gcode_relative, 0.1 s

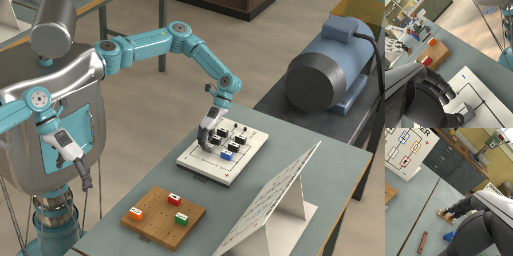R 402 -181 305, 0 0 -100, 100 0 0, 96, tips 15 -12 123, 21 106 124, 4 106 125. L 391 407 81, 0 0 -100, -16 99 0, 29, tips 15 -25 124, 21 -69 126, 4 -69 125. Base. Camera 1324 -830 1297, -50 62 -60, 75 66 5

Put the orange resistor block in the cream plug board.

T2 G91 G1 X2.1 Y-18.0 Z4.4 A0.0 B0.0 C0.0 S34.0
